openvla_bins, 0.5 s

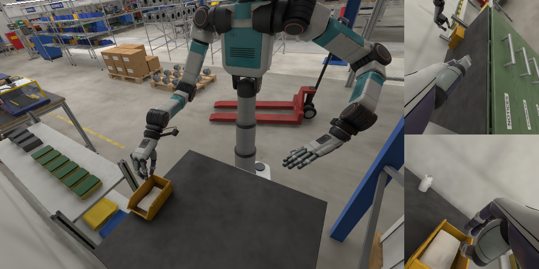R -205 151 720, 2 95 30, -45 28 -85, 20, tips 15 30 122, 24 65 123, 6 65 123, -8 32 79, -18 32 70. L 399 121 695, 5 93 37, 100 -4 -4, 26, tips 55 -104 74, 27 -140 92, 4 -150 97, -18 -142 93, -39 -121 80. Camera 1643, -12 -78 -62

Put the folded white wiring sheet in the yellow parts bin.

124 99 107 128 128 128 56 128 128 128 128 128 128 128 128 128 128 128 128 128 128 128 128 128 128 128 128 128 73 128 128 128 128 128 128 128 128 127 128 128 128 128 128 128
